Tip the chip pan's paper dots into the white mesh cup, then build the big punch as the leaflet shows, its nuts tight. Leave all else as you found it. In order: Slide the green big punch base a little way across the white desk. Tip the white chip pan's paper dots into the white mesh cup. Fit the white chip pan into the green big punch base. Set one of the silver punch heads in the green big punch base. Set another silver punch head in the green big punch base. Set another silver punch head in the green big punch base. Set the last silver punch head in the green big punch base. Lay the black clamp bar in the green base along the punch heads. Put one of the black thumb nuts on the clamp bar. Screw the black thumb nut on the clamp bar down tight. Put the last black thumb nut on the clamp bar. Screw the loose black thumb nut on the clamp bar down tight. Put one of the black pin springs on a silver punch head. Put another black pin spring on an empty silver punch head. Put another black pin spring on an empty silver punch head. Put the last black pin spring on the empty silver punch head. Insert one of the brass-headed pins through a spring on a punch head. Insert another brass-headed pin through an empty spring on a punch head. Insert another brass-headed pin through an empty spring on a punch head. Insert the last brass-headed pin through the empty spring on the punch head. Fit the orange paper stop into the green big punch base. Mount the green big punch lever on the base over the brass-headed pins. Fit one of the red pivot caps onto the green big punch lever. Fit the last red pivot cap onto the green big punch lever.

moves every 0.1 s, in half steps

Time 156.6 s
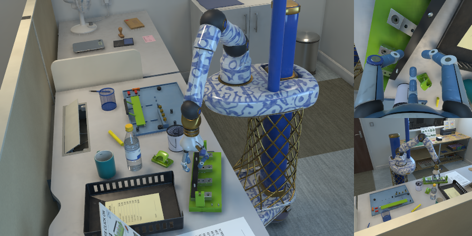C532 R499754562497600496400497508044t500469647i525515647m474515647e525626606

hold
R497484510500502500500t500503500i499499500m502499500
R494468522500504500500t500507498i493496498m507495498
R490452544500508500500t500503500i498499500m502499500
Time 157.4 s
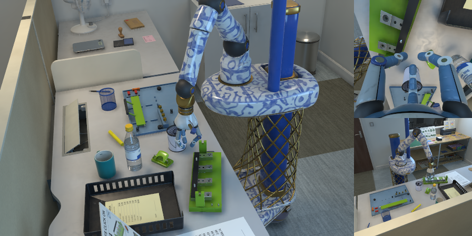C532 R493743585496600497403497523026t500478646i518510645m482510645e525612620

R474498623502522499500t500514494i483490491m517490491
R473500626502524499500t500502500i498499500m503499500
R475500622502524499500t500493503i508504504m492505504
R474500620503522498500i512507506
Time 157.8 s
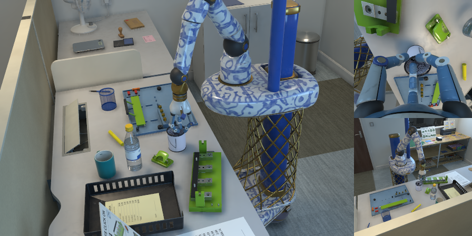C532 R488743612496600497408498540021t500480646i516509645m485509645e519607632

R474500623503522498500t500495502
R474500623502524499500
R475500622502524499500
R474500620502522499500
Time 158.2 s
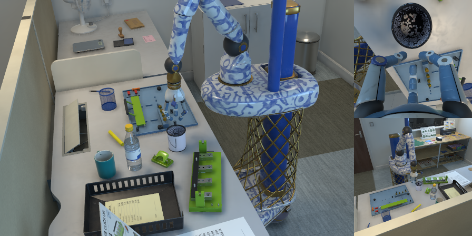C532 R482743638497600498416499555030t500477647i520511646m480512647e513604646

R474500623502522499500
R474500623502524499500
R475500622502524499500
R472500622502522499500
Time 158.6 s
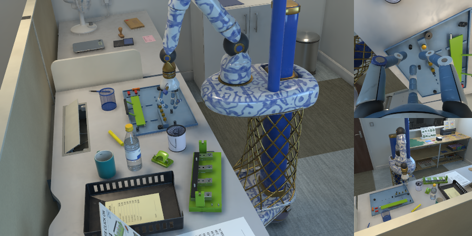C532 R476743665498600499427499568030t500477647i520511646m480512647e508604663

R472500622502522499500
R474500620502524499500e489510573
R472500622502524499500e490512571
R472500622500522500500e489516563
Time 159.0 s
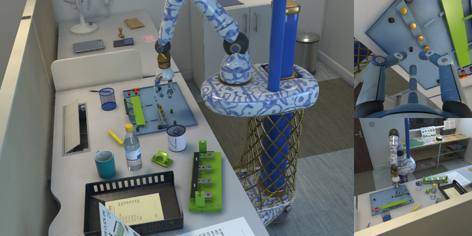C532 R470743691499600499439500580030t500477647i520511646m480512647e505606678

R474500623500522500500e488518558
R474500620503522500500e490522557
R474500623503524500500e488526555
R472500624502524499500e486530555
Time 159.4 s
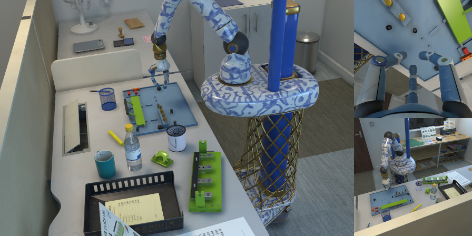C532 R465743718499600500454500589030t500477647i520511646m480512647e502611691

R472500622502524499500
R473500619502522499500
R475504615501522502500
R479520600501518502500
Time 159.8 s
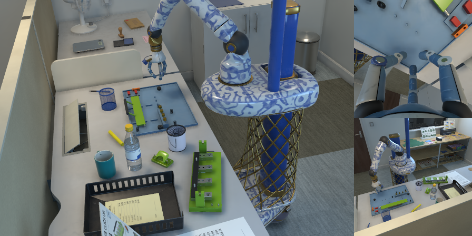C532 R459744743500600499469501595030t500477647i520511646m480512647e499620703

R483538579501514502500
R487556557503510500500
R489566540503508500500
R493556525
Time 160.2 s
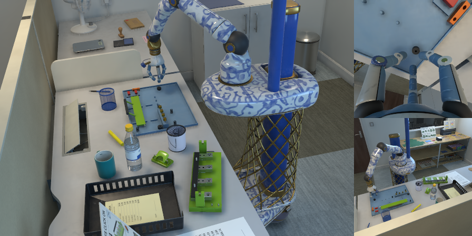C532 R457754754501600500476501597030t500477647i520511646m480512647e494632712

R496538515501502502500
R499518506
hold
hold
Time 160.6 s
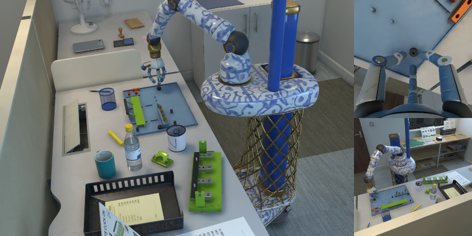C532 R456759756500600500477500597030t500477647i520511646m480512647e493637714

hold
hold
R498512501500502500500
R500524503
R501536502
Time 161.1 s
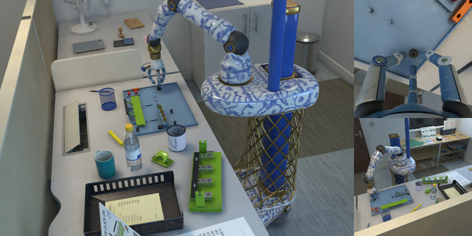C532 R456762756500600500477500597030t500477647i520511646m480512647e492638715

R502542499
R500534500
R500522500
R500510500
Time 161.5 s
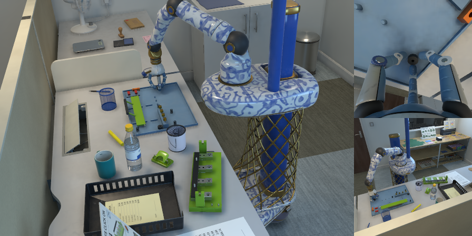C532 R456769756500600500478500597030t500477647i520511646m480512647e491644717

hold
hold
Rt500503500i498499500m502498500
Rt500505500i496498500m504497500
Rt500505500m504497500
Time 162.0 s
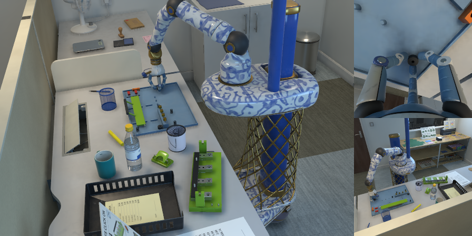C532 R456769756500600500478500597024t500480647i518510646m482510647e491644717

Rt500505500i496498500m505497500
Rt500505500i496498500m505497500
Rt500502499i499499499m502499499
Rt500505497i494496497m507496496
Rt500509495i489493494m512493493
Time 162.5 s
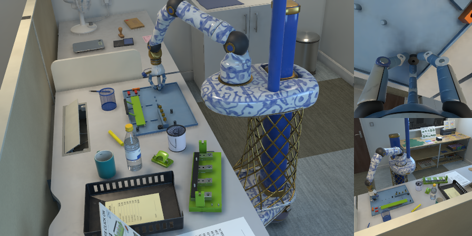C532 R456769756500600500477500597020t500482647i516509647m484509647e491644717

Rt500511495i486492493m514492492
hold
hold
Rt500507497i491496496m509494496
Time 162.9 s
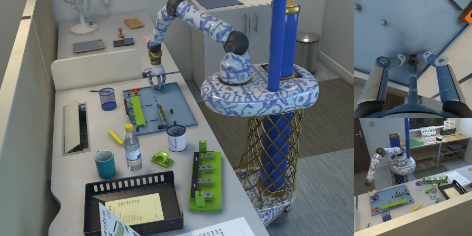C532 R456769756500600500477500597018t500483646i515508646m485509646e491644717

Rm509494495
hold
hold
R500490500
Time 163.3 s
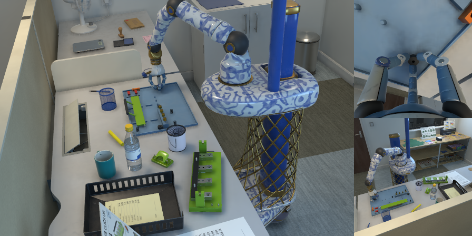C532 R456769756500600500477500597019t500483646i515509646m484509646e491644717

R500478500
R500466500
R500462500
R500472500
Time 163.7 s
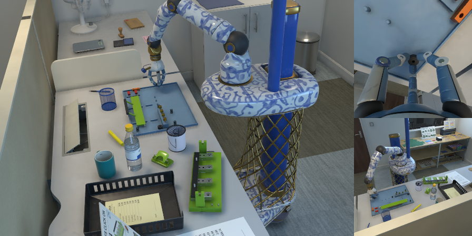C532 R456762756500600500477500597019t500483646i515509646m484509646e492639715

hold
hold
hold
R502484493500496500500
R504464485500490500500
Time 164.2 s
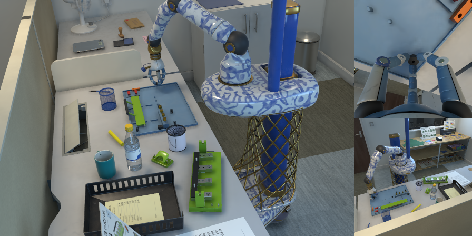C532 R457760755500600500476500597019t500483646i515509646m484509646e493637714

R506440468500478500500
R509426451500468500500
R514434428499452498500i490495495m511494495
R517458408499438498500t500508496i489494494m512493494
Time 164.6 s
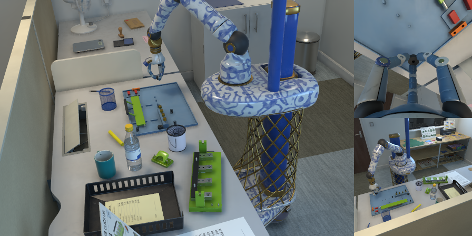C532 R459747745500600501454499589019t500483646i515509646m484509646e498624707

R521480396499428498500t500510495i487494493m513493493
R524492384499422498500m514492493
R525498378499420498500
R523500379499418498500
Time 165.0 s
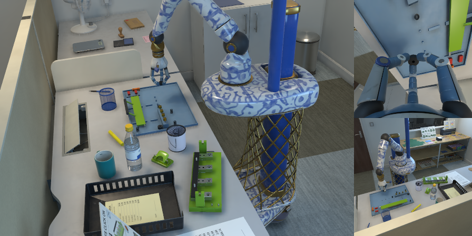C532 R463745725500600501418499558018t500484646i515509646m484509646e502614698

R523500379499418498500i487493493
R524500381499420498500
R526500382499420498500
R524500384499420498500
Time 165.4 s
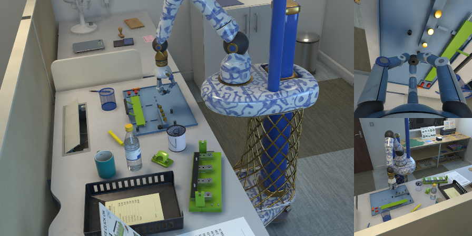C532 R468745696499600501400499493018t500484646i515509646m484509647e504609688

R523500382497420500500
R523500382497420500500
R524500381499420498500
R524498381499420498500
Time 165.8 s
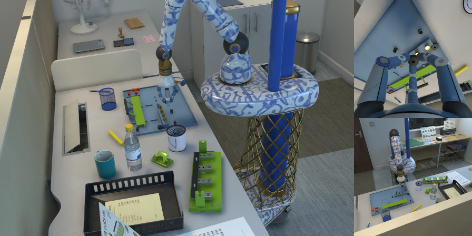C532 R473745671499600501421500438018t500484646i515509646m484509647e504606676

R524498381499420498500
R522500385500420500500
R523502382498420501500
R524500381497420500500t500509496i487494493m515493492
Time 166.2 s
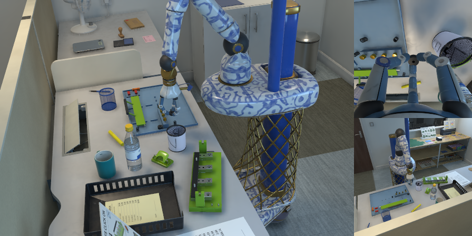C532 R479745645498600500471500404018t500484646i515509646m484509647e504606663

R524500384499420498500
R523500382499420498500e488518459
R522500380497420500500e483522463
R521500383497420500500e482524461
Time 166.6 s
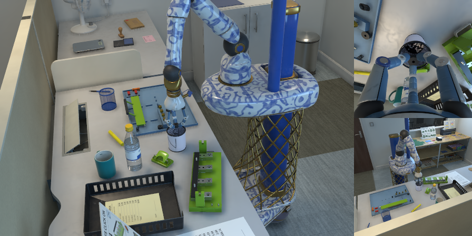C532 R484745619499600500529500404018t500484646i515509646m484509646e502610653

R523500382497420500500e479530458
R523500379497420500500e478536456
R523500382498420501500e477540455
R523500382498420501500
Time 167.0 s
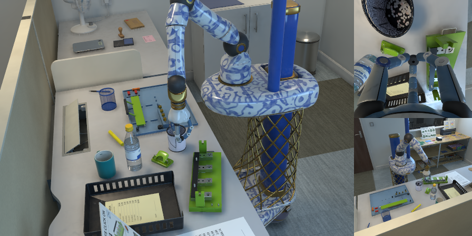C532 R489745594500600499578499438018t500484646i515508646m484509646e497618644

R523500382497420500500
R524500381497420500500
R523500382497420500500
R523500382497420500500
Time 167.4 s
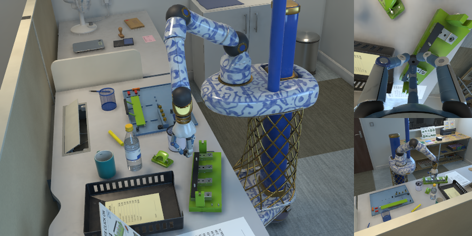C532 R494745568501600499600499493018t500484646i515508646m484509646e492630632

R522504385497424500500i486496493
R523510392498428501500
R518522410498440501500
R513534429498452501500
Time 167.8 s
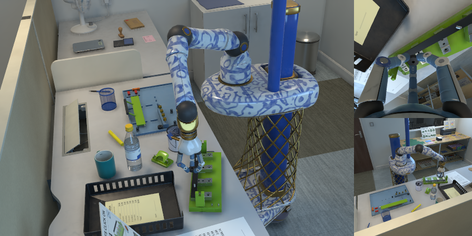C532 R499747546502600500590498544018t500484646i514509646m484509647e494645618

R507532455498468501500
R506524474497482500500
R502512489497492500500t500507497i489497495m513492493
Rt500505498i491498496m511494494
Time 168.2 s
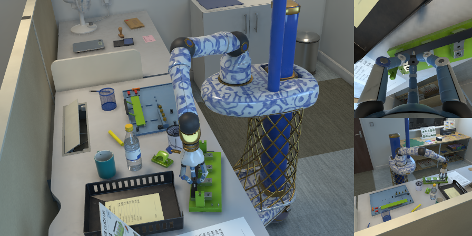C532 R500752539503600500582498558018t500484646i514509646m484509647e495653612

R500500500498500501500
Rm512493494
hold
hold
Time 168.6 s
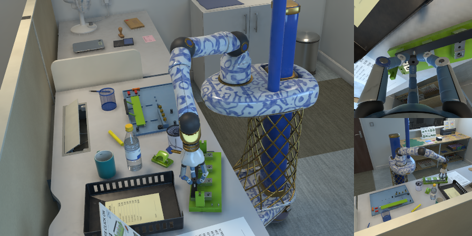C532 R500752539502600499581499558018t500484646i514509646m484509646e495653612

hold
R498502501
R498504504498500497500
R498506504
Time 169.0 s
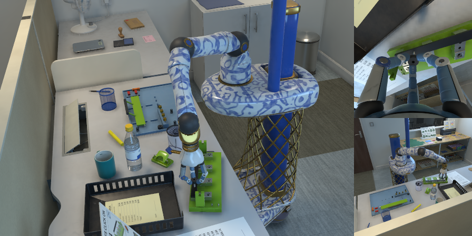C532 R499753539503600498581498558018t500483646i514509646m484509646e495653613

R498508504
R498510501
R500510500
R500510500i492497497m513494494
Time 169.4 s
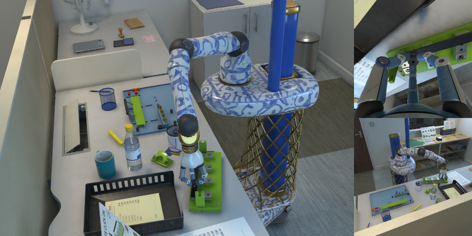C532 R499755539504600498581498558018t500484646i514509646m484509646e494654613

R500510500
hold
Rt499506497i490496495m514493493
R500500500m514492493
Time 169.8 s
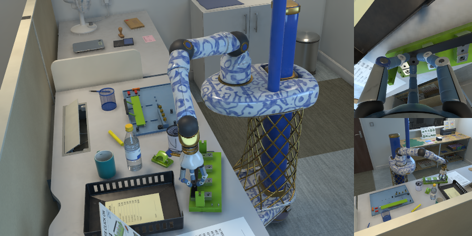C532 R499756539504600498581498558018t500484646i515509646m484510646e494655612

hold
Rt499506498
hold
R500500500
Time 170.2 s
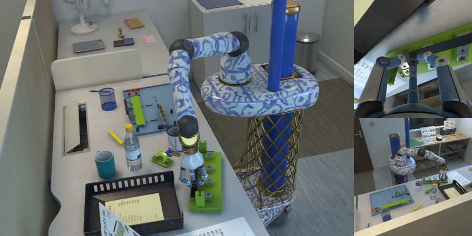C532 R499756539504600498581498558018t500484646i515509646m484509646e494655612

R500504500
R500510500500508500500
R500508500500548500500
R498502501498590501500i489497496
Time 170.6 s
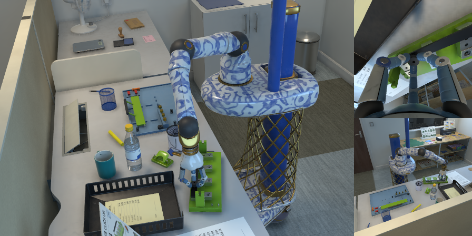C532 R500757539503600497592498538018t500484646i516509646m485510646e495655612

R501502502498612501500t499506497i487497495m514490492e514476495
R501502502500618500500t499507497i485496494m515489491
R501502502500616500500
R502502499498616501500m514490492
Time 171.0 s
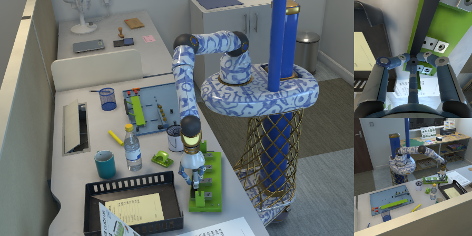C532 R500757540500600495590498456018t500484646i516509646m485510646e499649610

R502502499500618503500i485497494
R502502499500616500500
R502502499500618500500
R500502497500618500500
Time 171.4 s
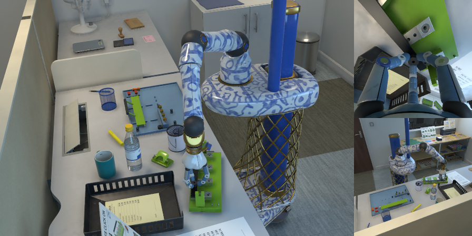C532 R500757540497600497526498403018t500484646i515508646m485509646e507644606

R500502497501618502500
R499502496500618503500
R499502496500616503500
R498502497498618501500e525502484
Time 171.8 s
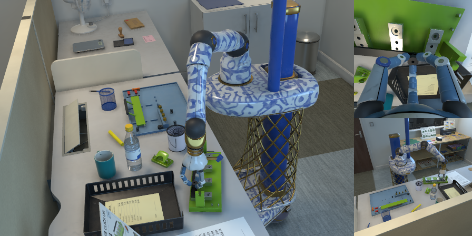C532 R501757539495600501443498418018t500483647i514508646m484508646e515643601

R498502497498616501500
R498502497501616502500t499509496i487499495
R498502497501618502500
R498502497500616503500
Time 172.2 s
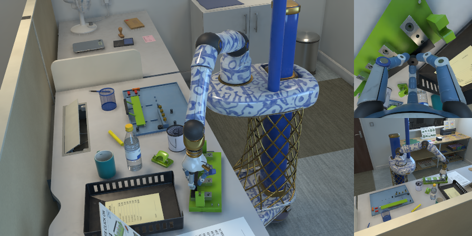C532 R500758539498600504401498488018t500483646i514509646m483508646e520644598

R496502498498618501500
R496502498498616501500
R496502498500616503500
R497502500501616502500
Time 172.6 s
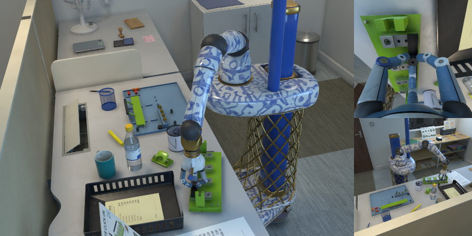C532 R500758539501600505426498567018t500484646i513510646m483508647e524645596

R497502500500616500500t499508496i489497495
R496502501498616501500
R496500501500616503500
R498500501501610502500t499506498i492497496m513494494
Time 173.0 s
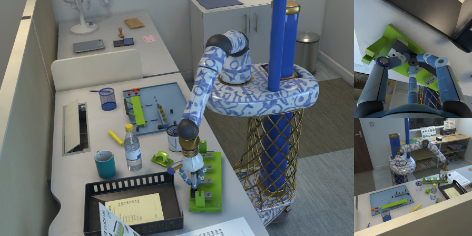C532 R500758539504600502501498600018t500484646i513510646m483509647e528645594

R497502500500574500500t500502499i497499499m505498498
R497500500500532500500t500499500i499500500m499500500e498500501
R500500500500510500500t500498500i500501500
R500502500t500497500i501501500m498499500
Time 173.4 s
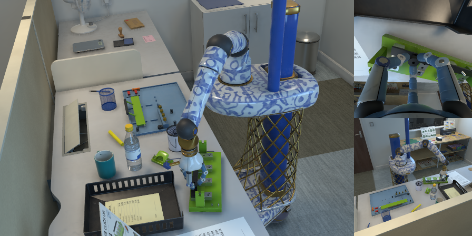C532 R499758539505600501526498597022t500483646i515511646m481511647e529645594

Rt500497500i502501500m498500500
Rt500494500i505503499m495502499
Rt500493500i507503500m495503499
R500498500500482500500m497502500
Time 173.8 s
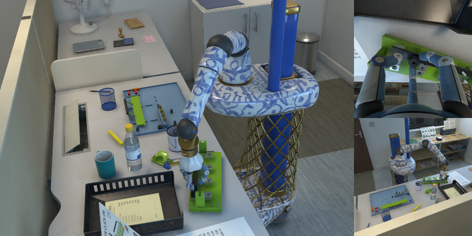C532 R499758539505600501524498597033t500476646i520513646m477513646e529645594

R500498500500440500500t500496501i504501501m499501500
R502500499500406500500m501500500
R502500499500392500500m501500500
R503500500500388500500
